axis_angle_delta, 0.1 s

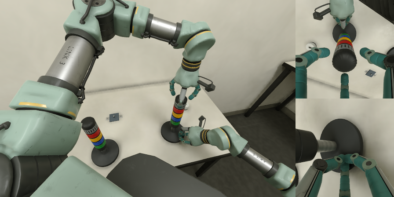R 478 38 774, 20 62 -76, -23 -72 -65, 0, tips 0 -5 147, 6 3 146, -4 3 146. L 493 88 1019, 0 0 -100, -99 -14 0, 68, tips 0 42 147, 36 -21 146, -37 -21 147. Base. Head 28 45. Camera 96 38 1394, 62 33 -71, 47 -88 0

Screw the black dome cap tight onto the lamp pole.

right position: 0.0 -0.1 -0.7; rotation: -0.86 0.44 -0.26 0.6; gripper: 5.0; thumb: 0.0 3.2 -2.5; index: -3.6 -2.0 -3.7; middle: 3.7 -2.2 -4.0
left position: 0.1 0.0 0.0; rotation: 0.00 -0.02 1.00 33.5; gripper: 6.8; thumb: 0.0 0.1 0.0; index: 0.0 0.0 0.0; middle: 0.0 0.0 0.0
base: 0.0 0.0 0.0
